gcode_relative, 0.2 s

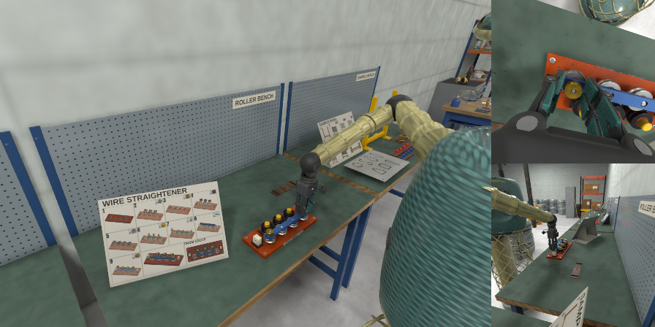R 494 -368 85, -1 0 -100, 38 93 -1, 37. Base. Camera 290 603 808, 41 -79 -46, -88 -47 2

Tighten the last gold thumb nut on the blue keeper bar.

G91 G1 X0.0 Y0.2 Z0.6 A0.1 B0.0 C21.9 S37.1
